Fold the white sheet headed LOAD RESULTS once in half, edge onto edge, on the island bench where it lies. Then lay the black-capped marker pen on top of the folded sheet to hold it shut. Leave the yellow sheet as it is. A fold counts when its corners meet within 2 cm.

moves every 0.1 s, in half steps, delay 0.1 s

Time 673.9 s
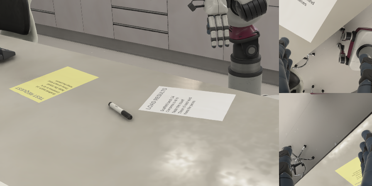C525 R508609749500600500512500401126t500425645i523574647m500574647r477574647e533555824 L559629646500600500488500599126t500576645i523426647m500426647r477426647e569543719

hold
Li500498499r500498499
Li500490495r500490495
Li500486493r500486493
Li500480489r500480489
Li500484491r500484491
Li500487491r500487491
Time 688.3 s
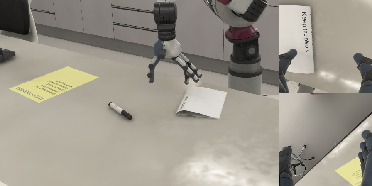C525 R508609749500600500512500401126t500425645i523574647m500574647r477574647e533555824 L512658621502600493405505531105t500563645i523398629m500440647r477398629e528580700

L420502483486486501500t500494500m500512500e478544499
L420502483487486502500t500494500m500513498e480546495
L421502484487486502500t500493500m500513493
L422504483486486501500t500492500m500513489
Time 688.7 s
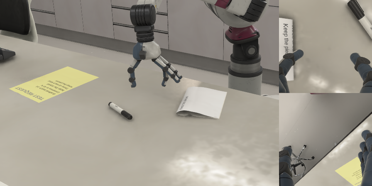C525 R508609749500600500512500401126t500425645i523574647m500574647r477574647e533555824 L494658617504599483402507520084t500556645i523398629m500455645r477398629e524590698

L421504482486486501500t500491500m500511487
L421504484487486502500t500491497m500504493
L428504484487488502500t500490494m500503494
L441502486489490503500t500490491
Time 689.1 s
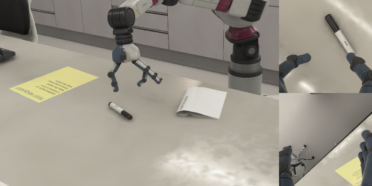C525 R508609749500600500512500401126t500425645i523574647m500574647r477574647e533555824 L478659614507596474401509508062t500547644i523398629m500467633r477398629e522599691

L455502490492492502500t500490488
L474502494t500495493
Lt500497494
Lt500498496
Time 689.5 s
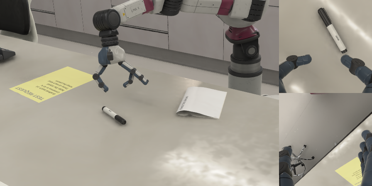C525 R508609749500600500512500401126t500425645i523574647m500574647r477574647e533555824 L470660612508595470400509503050t500536633i523398629m500468630r477398629e522604685

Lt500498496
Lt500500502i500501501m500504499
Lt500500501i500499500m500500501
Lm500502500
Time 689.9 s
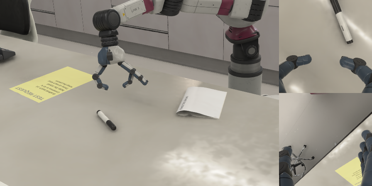C525 R508609749500600500512500401126t500425645i523574647m500574647r477574647e533556824 L470660612507595470400508503047t500534630i523398629m500470630r477398629e522604685

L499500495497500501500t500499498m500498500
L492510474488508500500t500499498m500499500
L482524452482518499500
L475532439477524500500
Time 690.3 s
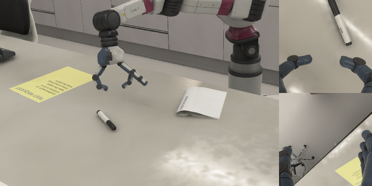C525 R508609749500600500512500401126t500425645i523574647m500574647r477574647e533555824 L469660610506594467400508505047t500534630i523397629m500469630r477398629e522605685

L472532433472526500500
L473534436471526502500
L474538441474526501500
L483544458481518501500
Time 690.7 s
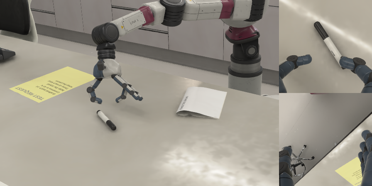C525 R508609749500600500512500401126t500425645i523574647m500574647r477574647e533555824 L463667596499586450403511521047t500533629i523397629m500469630r477398629e523613679

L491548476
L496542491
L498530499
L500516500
